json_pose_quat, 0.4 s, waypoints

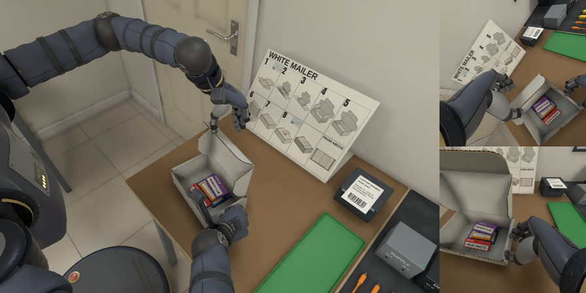R 451 -182 883, 0 57 -82, 99 -9 -7, 30, tips 15 24 125, 21 69 125, 4 69 125, -13 70 122, -28 72 109. L 542 -67 1075, -16 4 -99, -96 22 16, 50, tips 15 -14 125, 21 -79 125, 4 -80 126, -12 -80 122, -27 -82 109. Base. Camera 245 -478 1569, 37 55 -75, 84 -55 1
{"right": {"position": [0.451, -0.182, 0.883], "rotation": [0.225, -0.712, -0.634, -0.201], "gripper": 0.030, "thumb": [0.015, 0.024, 0.125], "index": [0.021, 0.069, 0.125], "middle": [0.004, 0.069, 0.125], "ring": [-0.013, 0.070, 0.122], "little": [-0.028, 0.072, 0.109]}, "left": {"position": [0.542, -0.067, 1.075], "rotation": [0.048, 0.622, -0.779, -0.065], "gripper": 0.050, "thumb": [0.015, -0.014, 0.125], "index": [0.021, -0.079, 0.125], "middle": [0.004, -0.080, 0.126], "ring": [-0.012, -0.080, 0.122], "little": [-0.027, -0.082, 0.109]}, "base": [0.000, 0.000, 0.000]}

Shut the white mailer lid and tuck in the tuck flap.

{"right": {"position": [0.451, -0.179, 0.876], "rotation": [0.222, -0.714, -0.634, -0.200], "gripper": 0.031, "thumb": [0.013, 0.023, 0.125], "middle": [0.004, 0.069, 0.126]}, "left": {"position": [0.594, -0.068, 1.050], "rotation": [0.051, 0.618, -0.781, -0.069], "gripper": 0.051, "middle": [0.004, -0.080, 0.125]}}
